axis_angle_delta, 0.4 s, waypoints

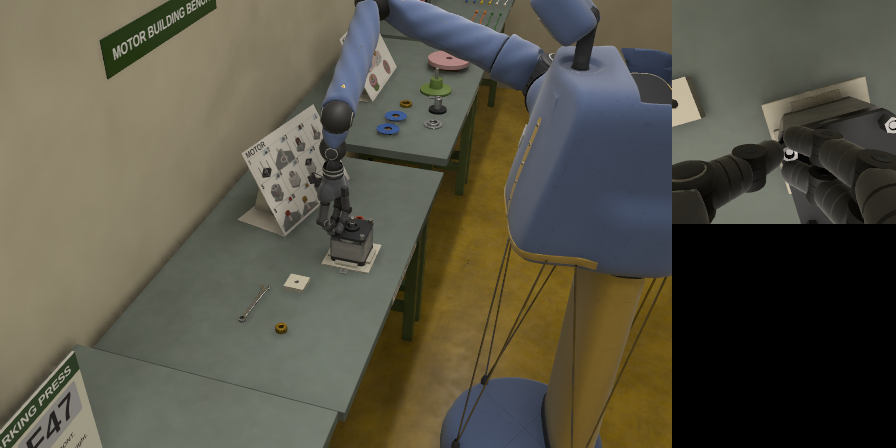R 663 -36 130, 0 1 -100, -50 -87 -1, 0, tips 0 -12 177, 15 9 178, -15 9 178. Base. Camera 417 1676 1319, 11 -82 -56, -99 -14 0

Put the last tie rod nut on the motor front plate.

position: 0.3 -0.4 -0.1; rotation: 0.01 0.00 -1.00 46.3; thumb: 0.0 0.5 -0.2; index: 0.0 -0.1 -0.1; middle: 0.0 -0.2 -0.1
base: 0.0 0.0 0.0
